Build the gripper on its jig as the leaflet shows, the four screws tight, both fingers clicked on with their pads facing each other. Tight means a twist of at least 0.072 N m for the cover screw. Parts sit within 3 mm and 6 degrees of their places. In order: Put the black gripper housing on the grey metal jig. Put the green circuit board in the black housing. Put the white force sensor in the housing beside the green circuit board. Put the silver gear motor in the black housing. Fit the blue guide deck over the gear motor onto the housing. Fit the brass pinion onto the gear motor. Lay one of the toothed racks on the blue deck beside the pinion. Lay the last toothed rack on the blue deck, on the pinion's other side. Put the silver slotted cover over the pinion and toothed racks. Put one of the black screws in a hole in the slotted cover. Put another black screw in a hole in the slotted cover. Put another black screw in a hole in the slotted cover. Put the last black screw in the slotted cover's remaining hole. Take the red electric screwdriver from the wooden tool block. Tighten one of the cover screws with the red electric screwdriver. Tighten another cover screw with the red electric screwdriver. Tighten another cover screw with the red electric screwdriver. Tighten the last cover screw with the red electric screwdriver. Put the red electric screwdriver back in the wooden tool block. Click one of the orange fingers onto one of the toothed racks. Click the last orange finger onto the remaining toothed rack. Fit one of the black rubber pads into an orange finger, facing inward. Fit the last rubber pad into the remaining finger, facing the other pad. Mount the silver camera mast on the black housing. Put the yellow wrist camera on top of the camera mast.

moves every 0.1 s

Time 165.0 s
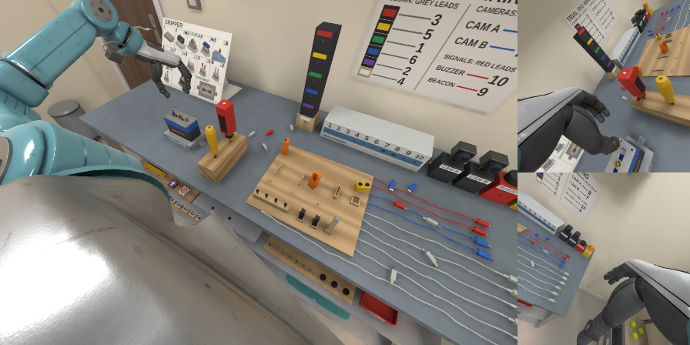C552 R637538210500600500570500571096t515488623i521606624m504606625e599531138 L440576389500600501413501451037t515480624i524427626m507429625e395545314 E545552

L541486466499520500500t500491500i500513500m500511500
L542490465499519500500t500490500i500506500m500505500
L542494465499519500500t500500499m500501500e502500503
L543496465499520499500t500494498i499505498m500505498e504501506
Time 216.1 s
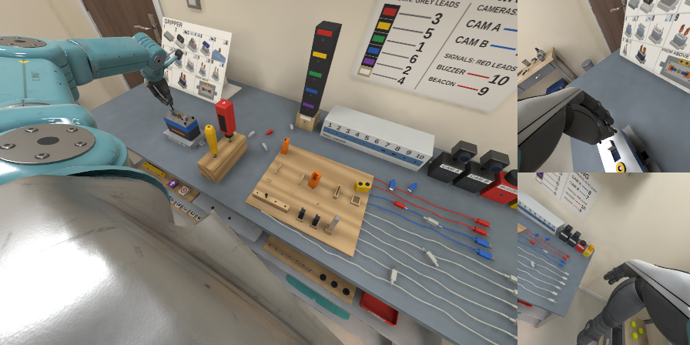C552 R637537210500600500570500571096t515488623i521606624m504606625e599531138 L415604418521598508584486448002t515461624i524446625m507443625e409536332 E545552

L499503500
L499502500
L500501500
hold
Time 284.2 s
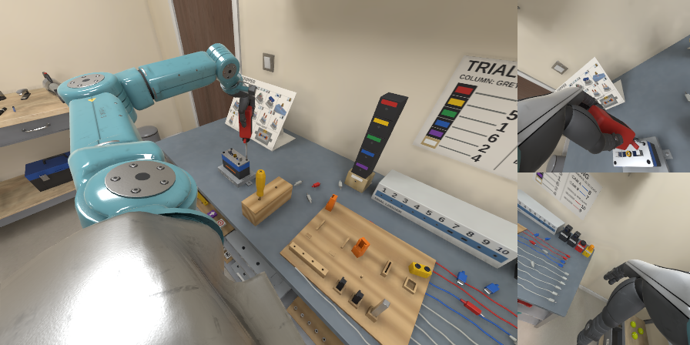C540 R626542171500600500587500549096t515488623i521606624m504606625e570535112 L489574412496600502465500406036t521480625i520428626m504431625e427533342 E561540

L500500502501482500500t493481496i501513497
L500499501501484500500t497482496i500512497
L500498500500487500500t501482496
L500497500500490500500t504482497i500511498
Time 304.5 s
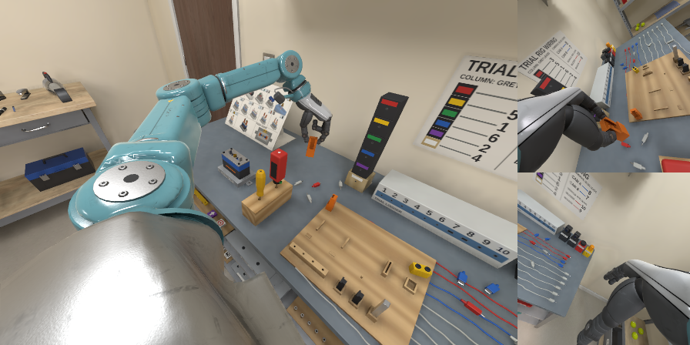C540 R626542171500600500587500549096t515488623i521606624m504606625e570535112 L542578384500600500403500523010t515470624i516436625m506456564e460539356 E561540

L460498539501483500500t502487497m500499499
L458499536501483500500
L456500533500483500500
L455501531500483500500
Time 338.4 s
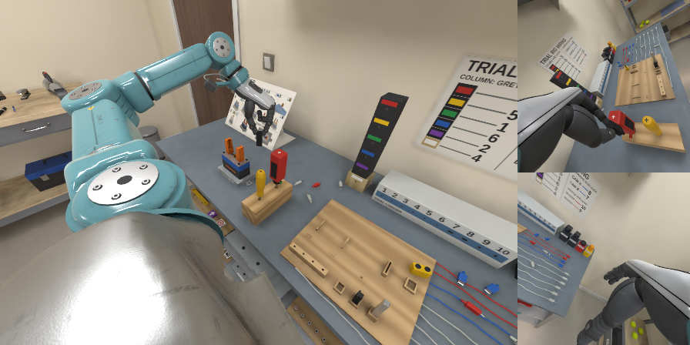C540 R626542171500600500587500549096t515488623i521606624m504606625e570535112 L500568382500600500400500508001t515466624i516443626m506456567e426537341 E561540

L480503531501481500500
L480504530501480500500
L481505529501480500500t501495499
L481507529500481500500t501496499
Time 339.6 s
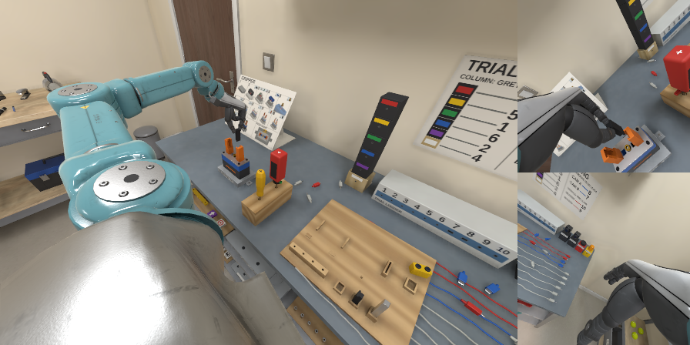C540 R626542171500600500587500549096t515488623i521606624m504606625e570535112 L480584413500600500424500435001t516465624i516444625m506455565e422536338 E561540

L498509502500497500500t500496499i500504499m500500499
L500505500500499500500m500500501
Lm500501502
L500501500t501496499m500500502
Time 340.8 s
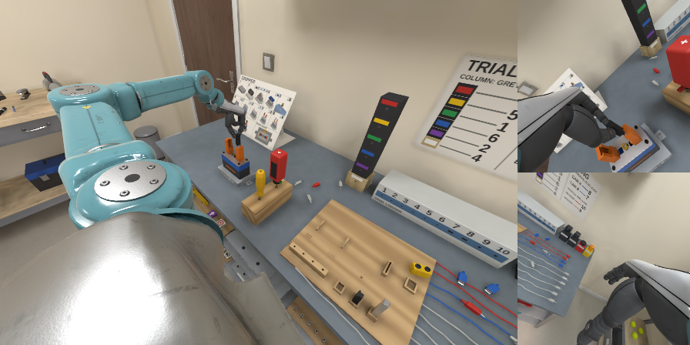C540 R626542171500600500587500549096t515488623i521606624m504606625e570535112 L480589413502600500425502434001t516466624i516443626m506456566e422536338 E561540

L500505500
L500503501
L500502501
L500502500
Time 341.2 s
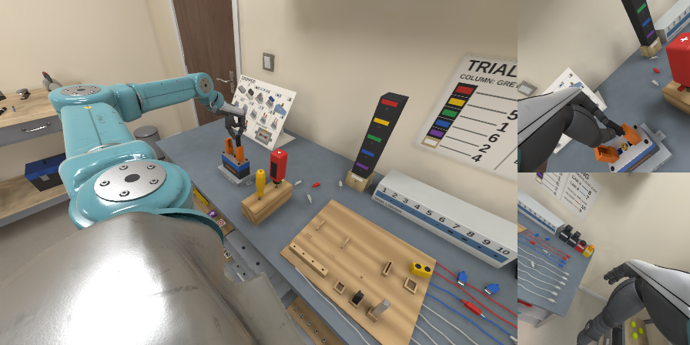C540 R626542171500600500587500549096t515488623i521606624m504606625e570535112 L480590414503600500425502433001t516466624i516443626m506456566e422537338 E561540

L500502500
L500502500
hold
hold
hold
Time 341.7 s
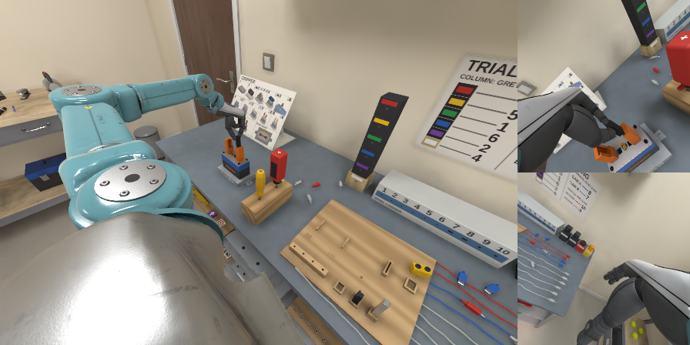C540 R626542171500600500587500549096t515488623i521606624m504606625e570535112 L480591414503600500425502433001t516466624i516443626m506456566e422537338 E561540

L500501500
L500503500
L500505500t500496499
L500506500
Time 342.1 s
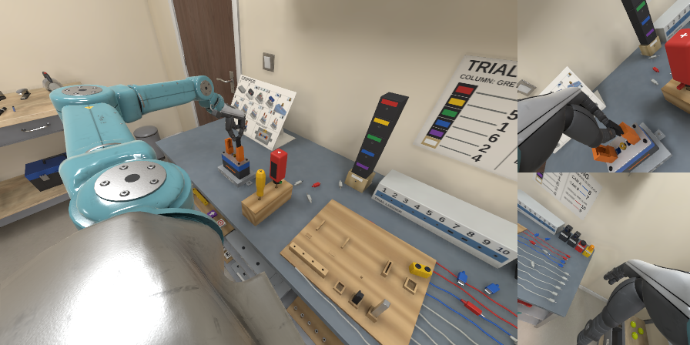C540 R626542171500600500587500549096t515488623i521606624m504606625e570535112 L480592413503600500425502433001t516466624i516443626m506456566e422537338 E561540

L500506500
L500505500
L500505500
L500505500
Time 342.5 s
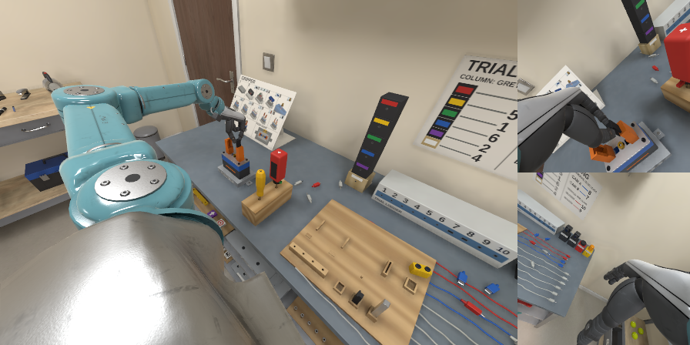C540 R626542171500600500587500549096t515488623i521606624m504606625e570535112 L480595414503600500425502433001t515466624i516443626m506456566e422537338 E561540

L500505500
L500505500
L500505499
L500505499
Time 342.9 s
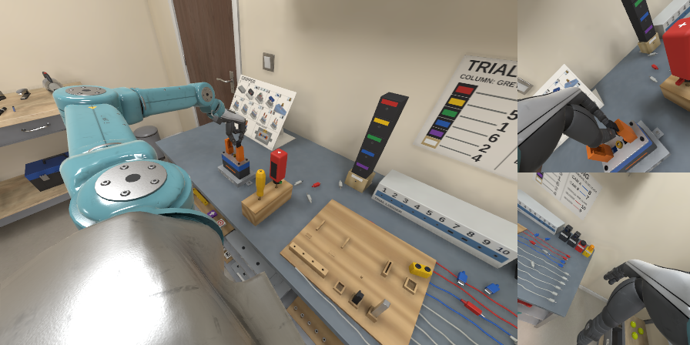C540 R626542171500600500587500549096t515488623i521606624m504606625e570535112 L480597413503600500425502433001t515466624i516443626m506456566e422537339 E561540

L500505500
L500504500
L500502500
hold
hold
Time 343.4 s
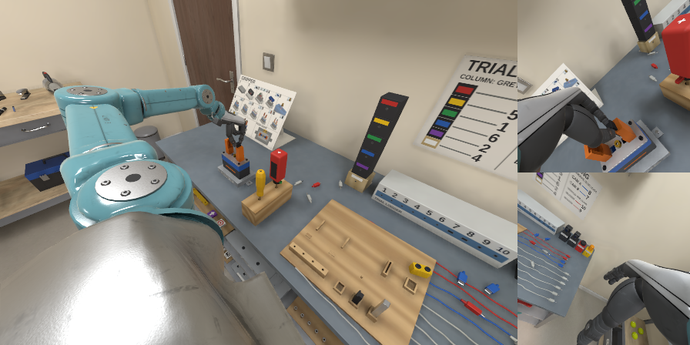C540 R626542171500600500587500549096t515488623i521606624m504606625e570535112 L480598413503600500425502433001t515466624i516443626m506456566e423537339 E561540

Lt500498499i501502499
Lt500501500i500501500
Li500499500
Lt500502500i499498500
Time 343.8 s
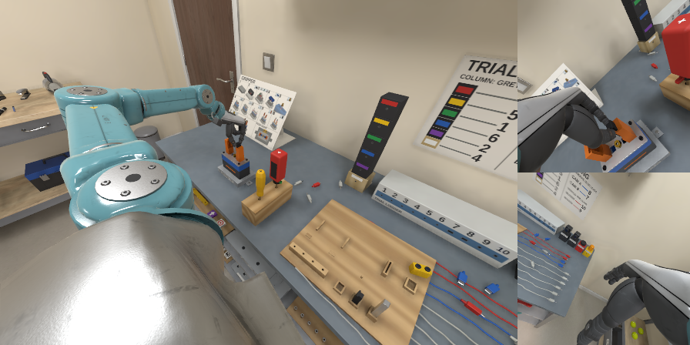C540 R626542171500600500587500549096t515488623i521606624m504606625e570535112 L480598413503600500425502433003t515467624i516443626m506456566e423537339 E561540

Lt500502500i499497500
Lt500503500i499497500
Lt500507500i499491500m500500502
Lt500505500m500501505
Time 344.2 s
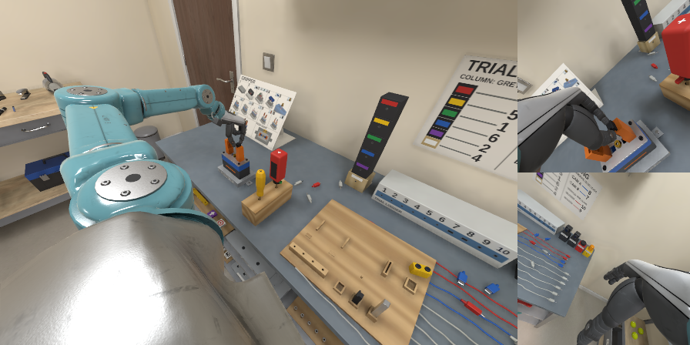C540 R626542171500600500587500549096t515488623i521606624m504606625e570535112 L480598413503600500425502433008t515470624i515439626m507456567e423537339 E561540

Lt500503500i500494500
Li500498500m500501504
Lm500500502
Lm500500502
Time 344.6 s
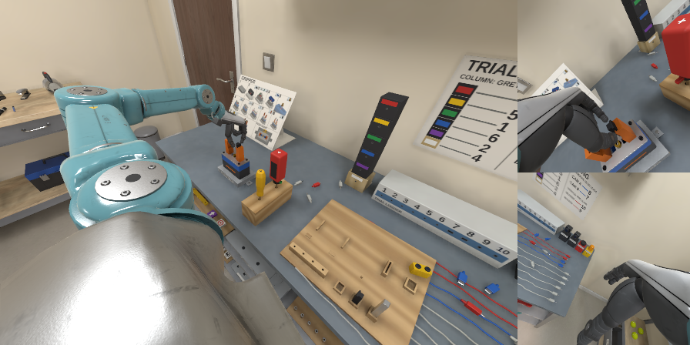C540 R626542171500600500587500549096t515488623i521606624m504606625e570535112 L480598413503600500425502433014t515474624i515433626m507457572e423537339 E561540

L500495500m500500502
L501484500
L505474497
L513466492
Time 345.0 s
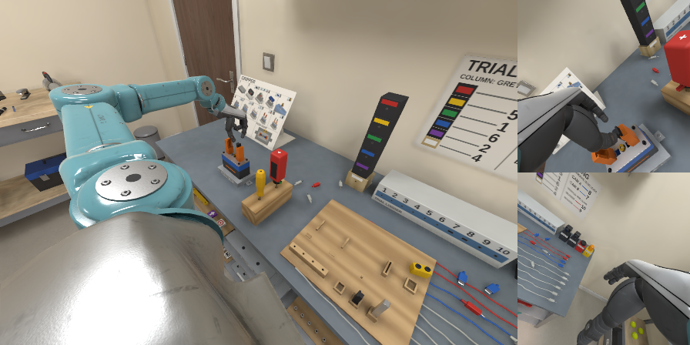C540 R626542171500600500587500549096t515488623i521606624m504606625e570535112 L481590412503600500425502433014t515474624i515433626m507457574e422536338 E561540

L523466485
L533470478
L541477474500499500500
L545484472e508502507
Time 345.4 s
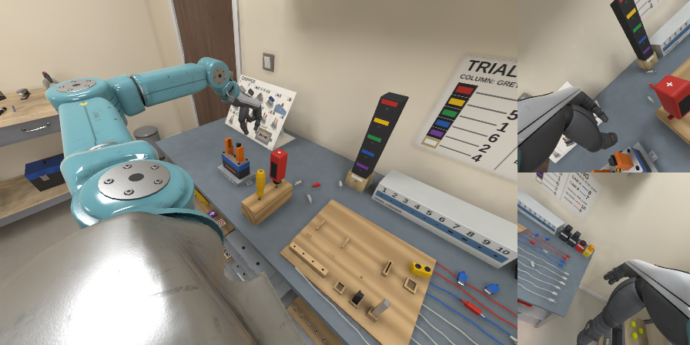C540 R626542171500600500587500549096t515488623i521606624m504606625e570535112 L496579403503600500426502433014t515474624i515433626m507457574e423534339 E561540

L546490470
L546493469
L545496467499499501500
L544497465
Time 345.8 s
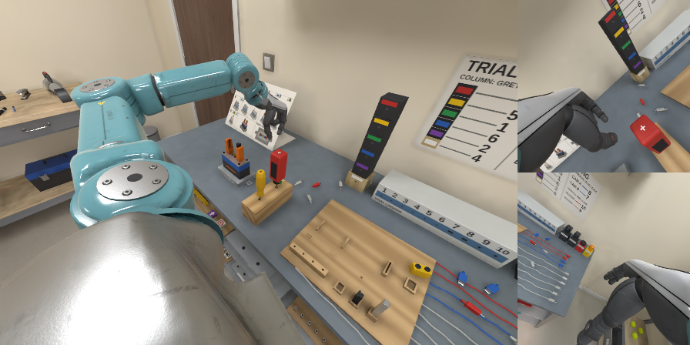C540 R627542171500600500587500549096t515488623i521606624m504606625e570535112 L513576392502600500426502432014t515474624i515433626m507457574e429536343 E561540

L542499463
L540501461
L538501459
L536502457500499500500
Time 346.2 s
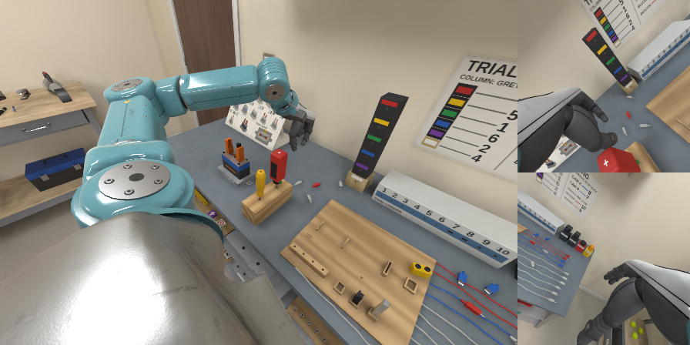C540 R626542171500600500587500549096t515488623i521606624m504606625e570535112 L532576373502600500427501432014t515474624i515433626m507457574e439537349 E561540

L533502456
L530504454
L528505452e535503511
L525506450
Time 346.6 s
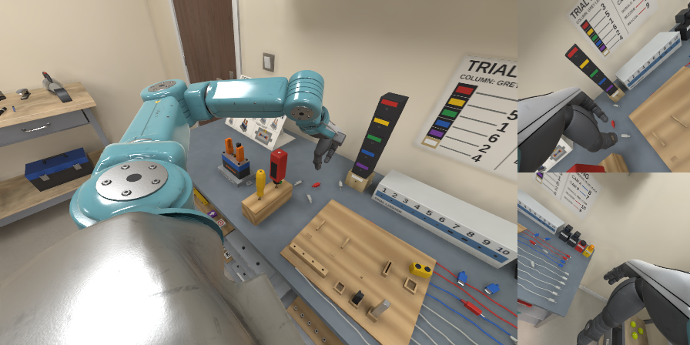C540 R626542171500600500587500549096t515488623i521606624m504606625e570535112 L545578353502600500427502431014t515474624i515433626m507457574e453539354 E561540

L522507450500499501500
L520510449
L518511448
L515514448
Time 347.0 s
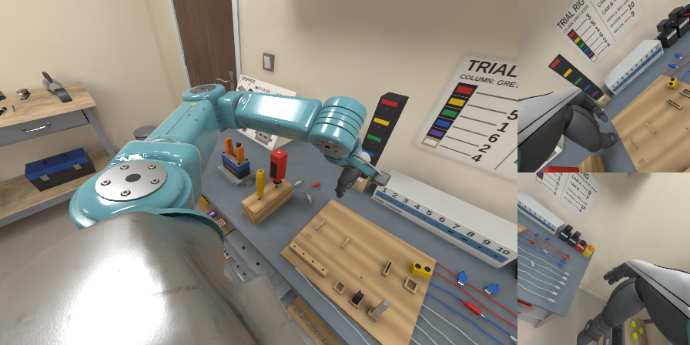C540 R626542171500600500587500549096t515488623i521606624m504606625e570535112 L552581334501600501428501430014t515474624i515433626m507457574e472542357 E561540

L513517449
L512519449
L511524451499499500500e551515485
L511528454e548517481
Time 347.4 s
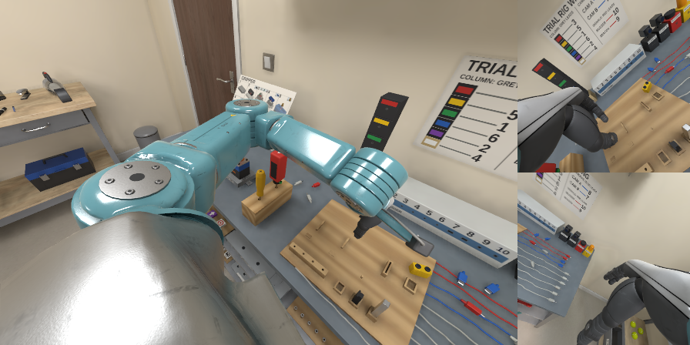C540 R626542171500600500587500549096t515488623i521606624m504606625e570535112 L558591310501600500429501430014t515474624i515433626m507457574e494548353 E561540

L510533458e542522479
L508538463500500501500e535526478
L506540471e524526480
L504539479e514524484
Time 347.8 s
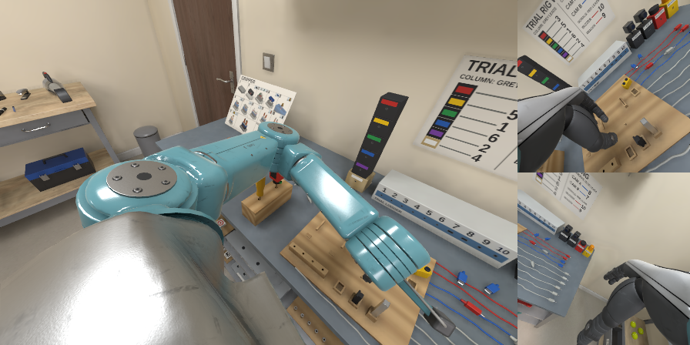C540 R626542171500600500587500549096t515488623i521606624m504606625e570535112 L561607296500600500429500430014t515474624i515433626m507457574e509558344 E561540

L503535487e506520489
L502530493e502516492
L501522496e499511495
L500516498e499508497
